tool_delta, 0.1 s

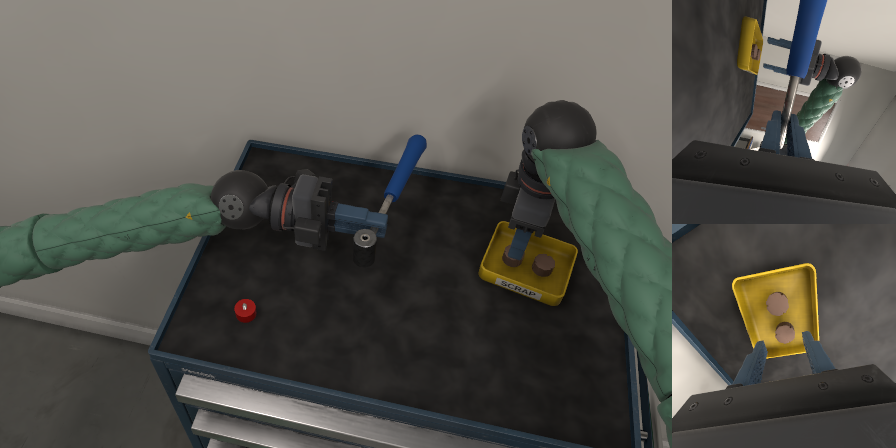R 282 749 592, 0 100 0, -39 0 -92, 50. L 61 694 570, 97 0 -23, 0 -100 0, 10. Camera 817, 0 77 64, 100 0 0

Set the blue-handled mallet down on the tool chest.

R501501453500500501500 L500501500500500501490
